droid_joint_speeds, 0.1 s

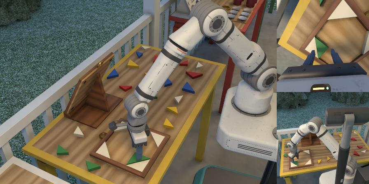R joints -44 40 104 0 37 7, 445 372 62, 0 0 -100, 60 -80 1, 54. Torso joints 505. Base. Camera 142 1140 960, 29 -75 -60, -94 -35 -1

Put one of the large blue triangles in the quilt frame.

[0.19, -0.25, 0.38, 0.07, -0.13, 0.13, 0.48, -0.001, 0.000, 0.000, 0.00]
